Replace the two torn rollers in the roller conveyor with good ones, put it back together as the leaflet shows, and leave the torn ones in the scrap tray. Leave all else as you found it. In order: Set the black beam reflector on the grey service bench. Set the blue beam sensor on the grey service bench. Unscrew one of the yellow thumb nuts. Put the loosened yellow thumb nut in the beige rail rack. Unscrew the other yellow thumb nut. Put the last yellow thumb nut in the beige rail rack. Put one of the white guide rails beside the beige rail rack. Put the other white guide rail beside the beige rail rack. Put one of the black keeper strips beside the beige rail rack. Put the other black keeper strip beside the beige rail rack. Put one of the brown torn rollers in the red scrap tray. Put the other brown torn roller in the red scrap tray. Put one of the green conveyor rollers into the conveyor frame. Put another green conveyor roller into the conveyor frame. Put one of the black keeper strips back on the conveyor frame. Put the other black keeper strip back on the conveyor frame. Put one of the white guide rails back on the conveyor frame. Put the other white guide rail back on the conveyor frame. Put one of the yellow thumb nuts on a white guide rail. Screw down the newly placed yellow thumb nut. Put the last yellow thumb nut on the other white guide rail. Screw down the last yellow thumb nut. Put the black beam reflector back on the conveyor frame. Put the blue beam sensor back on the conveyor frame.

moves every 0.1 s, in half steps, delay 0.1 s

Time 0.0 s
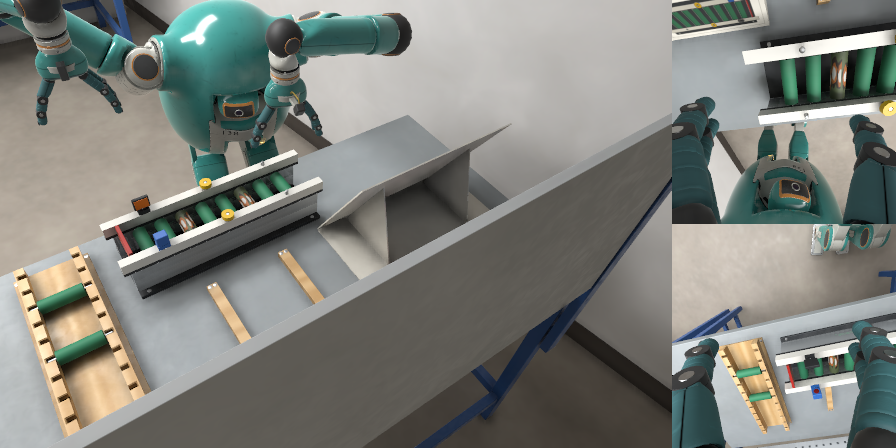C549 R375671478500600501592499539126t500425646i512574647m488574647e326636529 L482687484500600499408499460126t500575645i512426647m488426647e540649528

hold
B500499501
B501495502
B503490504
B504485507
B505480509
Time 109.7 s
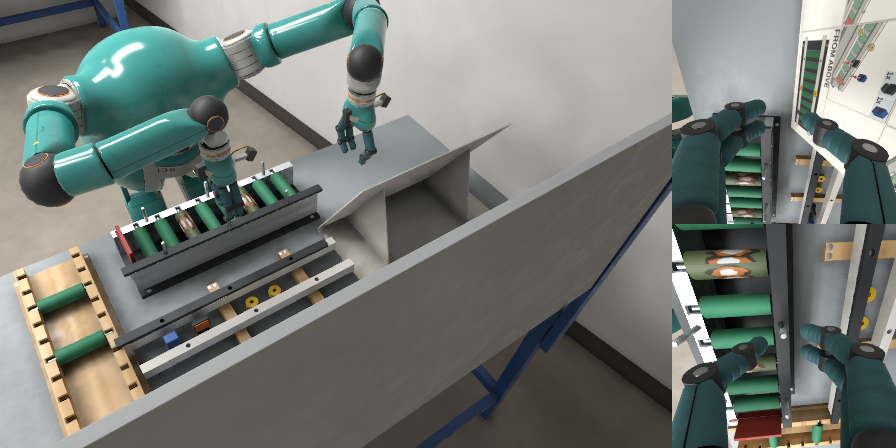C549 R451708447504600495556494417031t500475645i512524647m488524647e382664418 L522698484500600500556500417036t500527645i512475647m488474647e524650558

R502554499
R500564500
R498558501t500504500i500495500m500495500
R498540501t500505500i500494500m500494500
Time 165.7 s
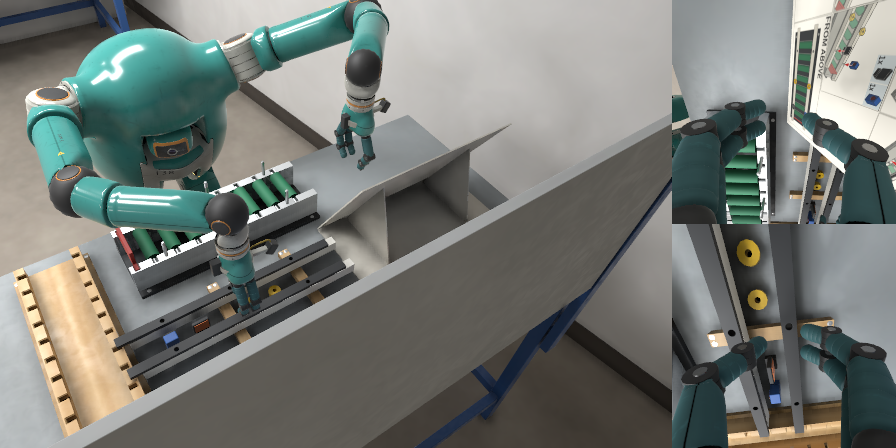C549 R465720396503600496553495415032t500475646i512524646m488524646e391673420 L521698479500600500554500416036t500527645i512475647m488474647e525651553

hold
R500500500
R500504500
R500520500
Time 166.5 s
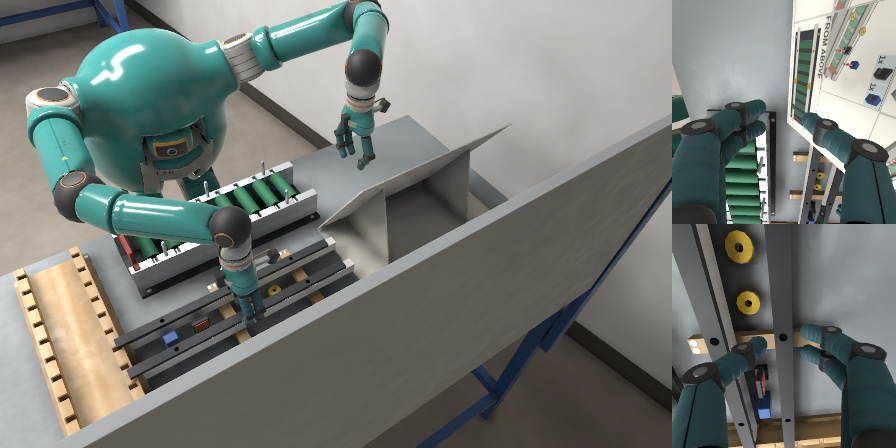C549 R465728396503600495556494417032t500475646i512524646m488524646e392676420 L521698479500600500554500416036t500527645i512475647m488474647e525651553

R500518500t500505500i500495500
R500508500t500505500i500495500m500496500
Rt500505500i500496500m500497500
Rt500503499i500498499
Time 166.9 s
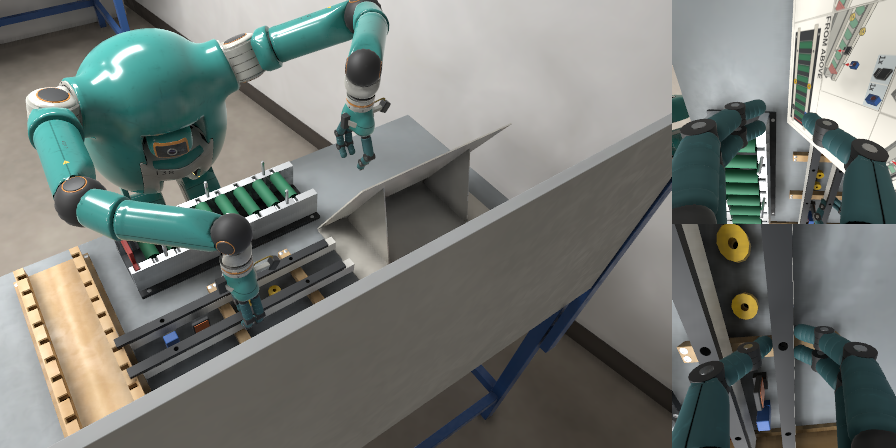C549 R465731396503600495556494417019t500481646i512517647m488517647e392679419 L521698479500600500554500416036t500527645i512475647m488474647e525651553

Rt500513494i500490496m500489496
Rt500522489i500482492m500481492
Rt500525487i500479491m500478490
Rt500527485i500477490m500476489
Rt500528484i500477489m500476488
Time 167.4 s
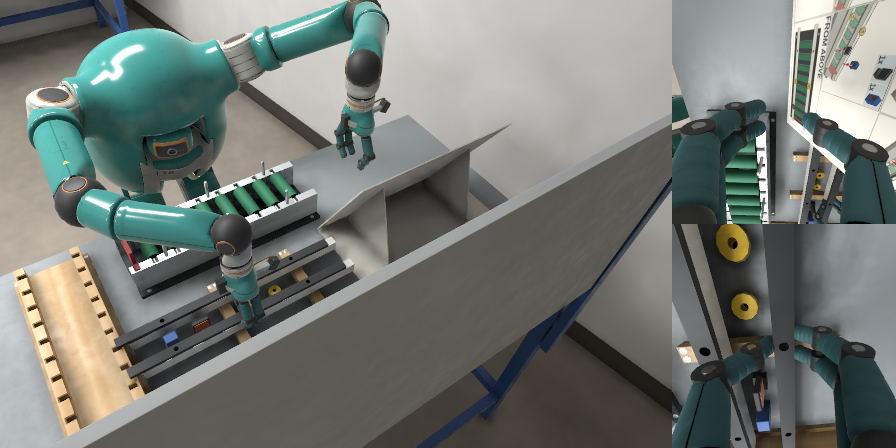C549 R465732396503600495556494417014t500484644i512515646m488515646e392679419 L521698479500600500554500416036t500527645i512475647m488474647e525651553

Rt500529484i500476489m500475488
hold
hold
R496476501
R489454506
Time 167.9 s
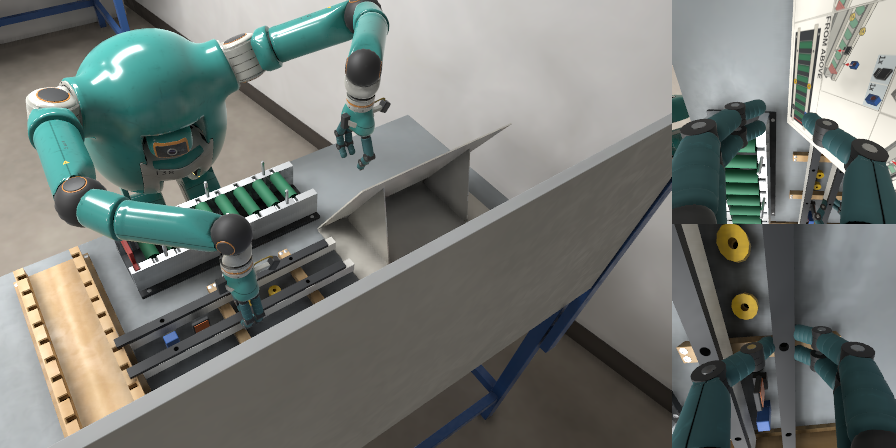C549 R465732396503600495556494417013t500484644i512515646m488515646e392679419 L521698479500600500554500416036t500527645i512475647m488474647e525651553

R472444528
R456444555
R453446575
R461450589
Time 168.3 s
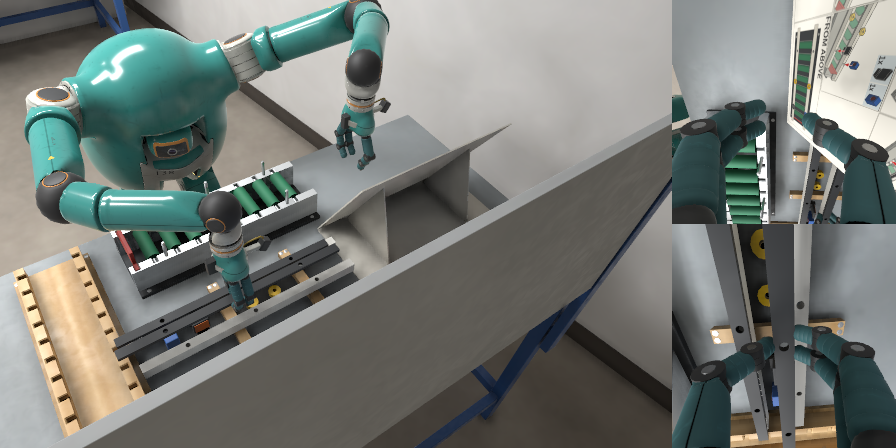C549 R460721402503600495556494417013t500484644i512515646m488515646e384673417 L521698479500600500554500416036t500527645i512475647m488474647e525651553

R470454598
R479456604e486466503
R488460605
R498466603
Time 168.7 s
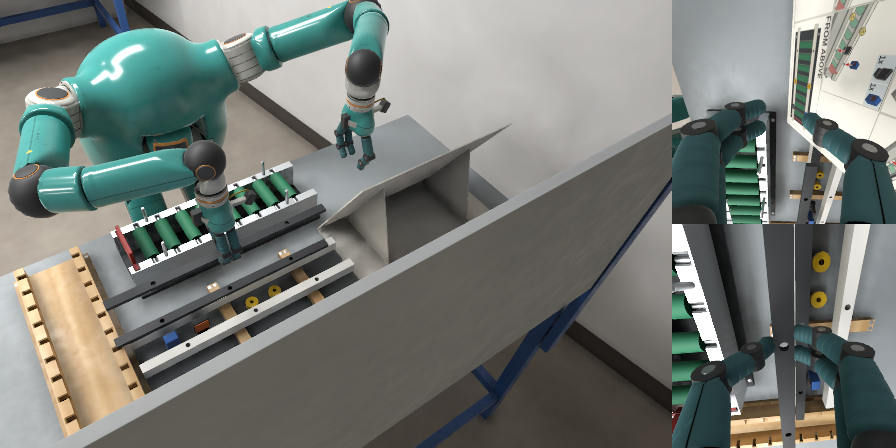C549 R452709425503600494556493417013t500484644i512515646m488515646e378665416 L521698479500600500554500416036t500527645i512475647m488474647e525650553

R511484588
R518500561502500499500
R514506533
hold
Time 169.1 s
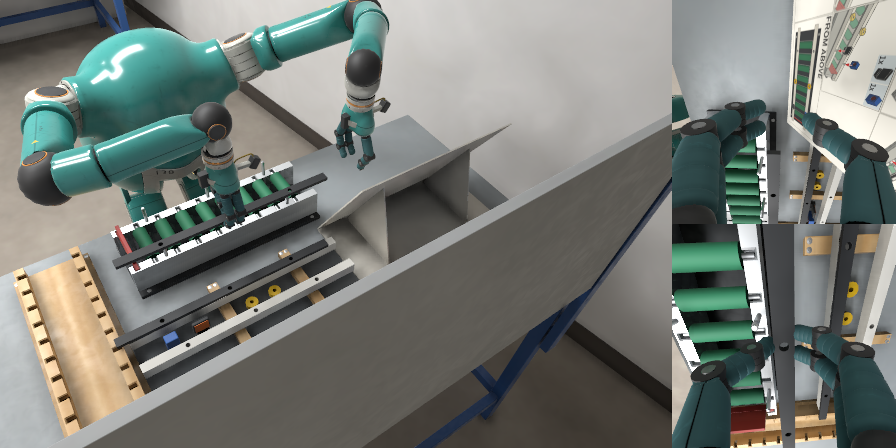C549 R454707441503600495556494417013t500484644i512515646m488515646e383663418 L521698480500600500554500416036t500527645i512475647m488474647e525650553

hold
hold
R489504517t500528485m500474487
R478510532
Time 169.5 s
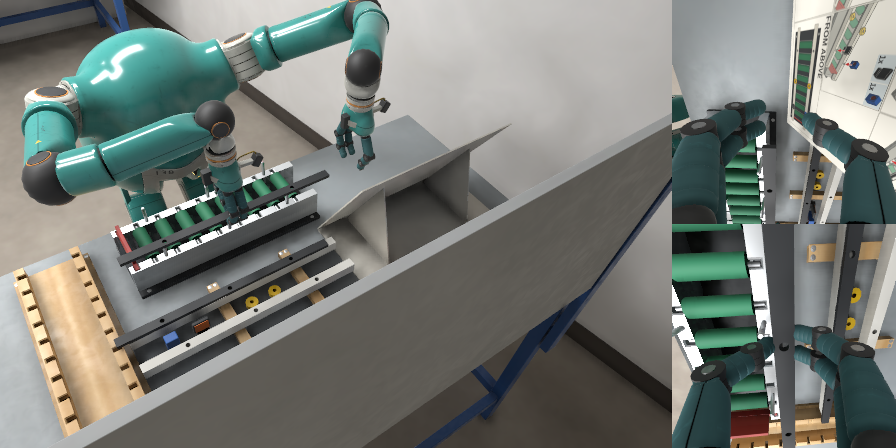C549 R454707442503600495556494417013t500484644i512515646m488515646e384663419 L521698479500600500554500416036t500527645i512475647m488474647e525650553

R482514526
R492516514
R498516505
R498516501
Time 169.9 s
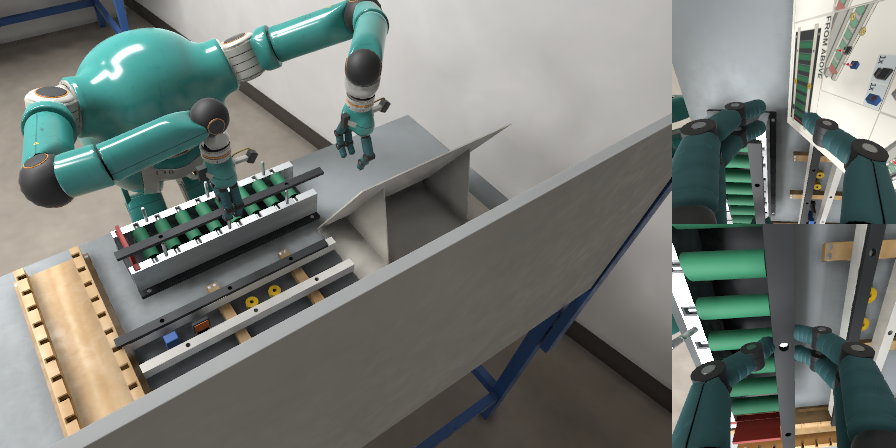C549 R451710447504600495556494417013t500484644i512515646m488515646e383664418 L521698479500600500554500416036t500527645i512475647m488474647e525650553

R500516500
R500512500
R500506500
R500502500
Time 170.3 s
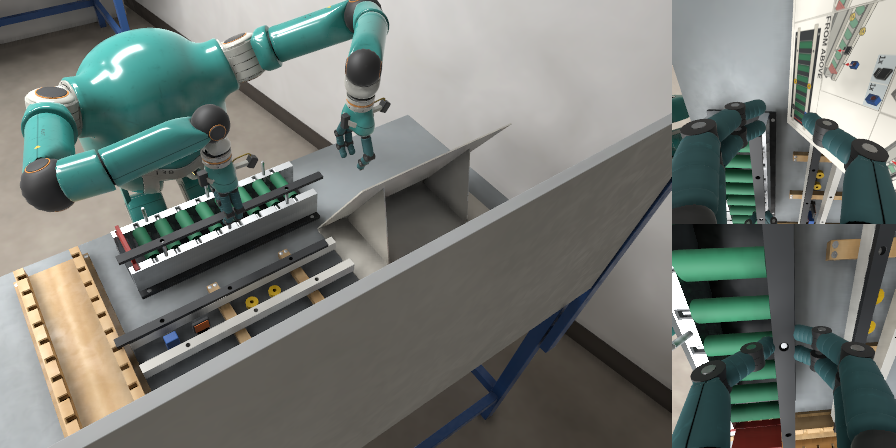C549 R451713447503600495556494417013t500484644i512515646m488515646e383666417 L521698479500600500554500416036t500527645i512474647m488474647e525650553

hold
hold
R500524500
R500546500
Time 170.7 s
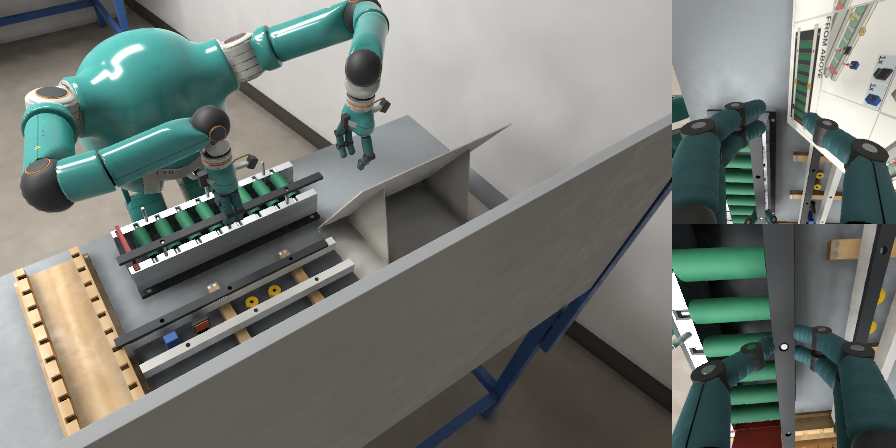C549 R451715447503600495556494417013t500484644i512515646m488515646e382668417 L521698479500600500554500416036t500527645i512474647m488474647e525650553

R500548500
R500534500t500522490i500481492m500480491
R500518500t500508497i500493498m500493497
Rt500499500i500501500m500501500
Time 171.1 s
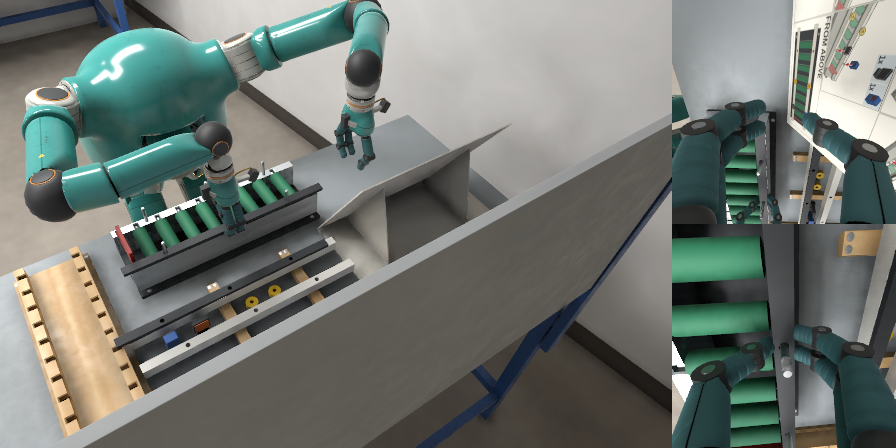C549 R451723447503600495556494417014t500484644i512515646m488515646e382672416 L521698479500600500554500416036t500527645i512475647m488474647e525650553

Rt500498500i500502500m500502500
Rt500497500i500503500m500503500
Rt500497500i500504500m500504500
Rt500494500i500506500m500507500
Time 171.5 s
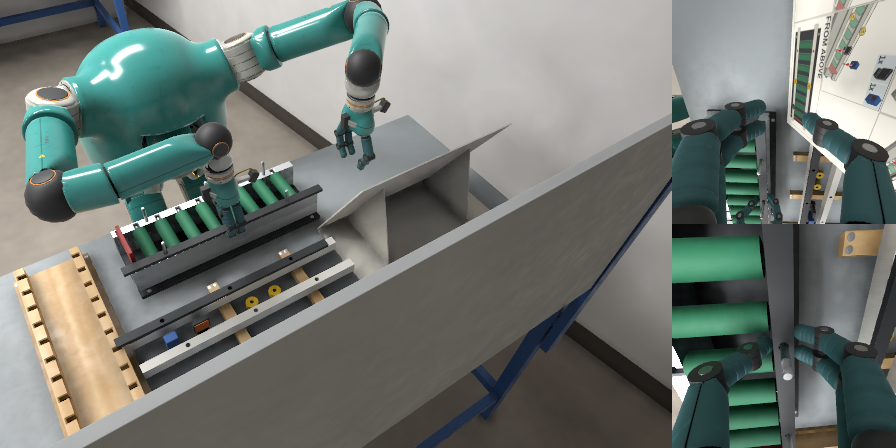C549 R451723447503600495556494417021t500480645i512518646m488518646e383672416 L521698479500600500554500416036t500527645i512475647m488474647e525650553

Rt500496500
hold
Rt500499500
Ri500501500
hold
